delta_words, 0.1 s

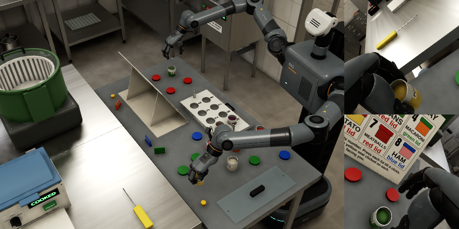R -26 1205 1785, 0 100 0, -90 0 -43, 70, tips 17 3 124, 28 90 124, 6 90 125, -13 40 67. L 74 1255 961, 0 100 0, 81 0 58, 38, tips 16 -20 124, 26 -74 125, 6 -74 125, -14 -43 56. Base. Camera 1349, -2 68 73, 100 3 0

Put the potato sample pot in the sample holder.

R right 0t500500500i500500500m500500500r500500501 L right 4 up 36 away 15 cw 1 close 15t501487498i500506499m500507498r500500500 B500500500
